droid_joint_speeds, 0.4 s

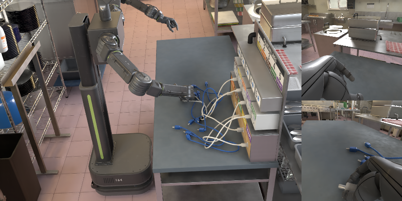R joints 60 54 -90 81 133 -47 -40, 464 -186 19, -44 39 -81, 67 75 0, 5, tips 13 26 104, 15 50 106, 6 38 53, -8 36 47, -18 35 43. L joints 36 107 -53 135 37 -33 123, 445 355 228, 42 -50 -76, -77 -64 0, 17, tips 13 -19 104, 13 -60 105, 5 -37 62, -8 -34 56, -18 -33 50. Torso joints 723. Base. Camera 412 -1928 1178, -7 83 -55, 100 2 -9

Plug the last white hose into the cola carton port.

[-0.02, 0.01, 0.00, 0.02, -0.01, 0.06, 0.03, 1.00, 0.000, 0.000, 0.000, 0.000, 0.000, 0.000, 0.000, 0.000, 0.000, 0.000, 0.000, 0.000, 0.000, 0.000, 0.000, 0.00, 0.00, 0.00, 0.00, 0.00, 0.00, 0.00, 0.79, 0.000, 0.000, 0.000, 0.000, 0.000, 0.000, 0.000, 0.000, 0.000, 0.000, 0.000, 0.000, 0.000, 0.000, 0.000, 0.000, 0.000, 0.000, 0.000]
